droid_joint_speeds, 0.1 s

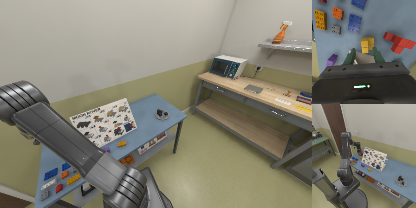R joints -39 53 74 0 53 96, 543 310 119, -1 0 -100, 84 54 0, 52. Torso joints 541. Base. Camera -91 -38 777, 71 -37 -60, -47 -89 0

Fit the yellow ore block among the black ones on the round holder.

[0.00, 0.10, 0.00, 0.00, -0.09, 0.00, 0.53, -0.001, 0.000, 0.000, 0.00]
